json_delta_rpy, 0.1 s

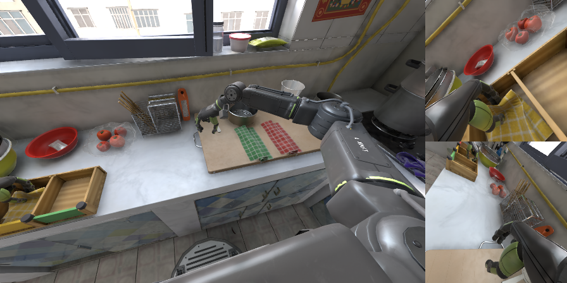R 565 -119 154, 0 0 -100, 51 86 0, 44, tips 15 17 124, 24 76 125, 6 76 125, -10 40 66, -21 39 60. L 495 630 52, 1 0 -100, -100 1 -1, 23, tips 15 -28 125, 23 -65 125, 7 -66 125, -10 -40 66, -22 -40 58. Base. Head -15 48. Camera 99 -18 605, 64 -17 -74, -26 -97 0

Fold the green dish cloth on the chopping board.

{"right": {"grip": 0.46}, "left": {"position": {"x": 0.4, "y": -0.1, "z": 6.0}, "grip": 0.23}}
